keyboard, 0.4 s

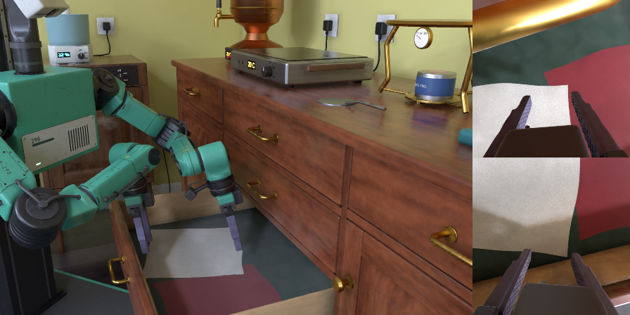R -228 560 989, 16 99 -7, 7 -8 -99, 58. L 0 559 1002, 24 97 -4, 14 -7 -99, 58. Camera 1077, 0 32 95, 100 0 0

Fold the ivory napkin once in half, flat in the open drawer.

R> d4 f41 s3 q1 L> d5 f41 q1 j1
